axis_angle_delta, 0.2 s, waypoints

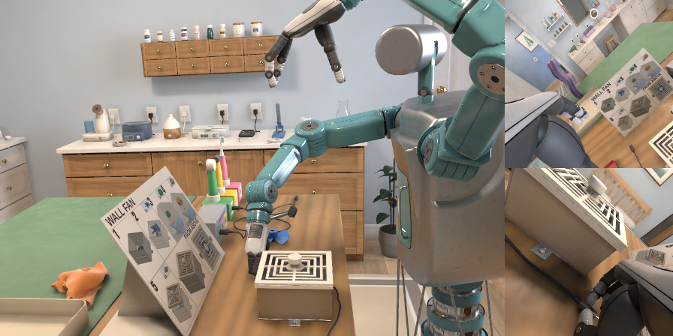R 516 125 -3, 0 0 -100, 15 99 0, 0, tips 18 35 106, 19 56 107, 7 44 63. L 376 377 515, 0 0 -100, -100 0 0, 96, tips 15 12 123, 21 -106 124, 4 -106 125. Base. Camera 348 1265 580, 14 -96 -25, -99 -14 -5

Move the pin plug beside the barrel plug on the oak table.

right position: 0.0 0.0 0.8; rotation: 0.75 0.28 -0.60 0.1; gripper: 0.0; thumb: 0.0 0.5 -0.2; index: 0.1 -0.5 -0.2; middle: 0.0 0.0 0.0
left position: 0.0 0.0 0.0; rotation: 0.64 0.74 0.23 0.2
base: 0.0 0.0 0.0
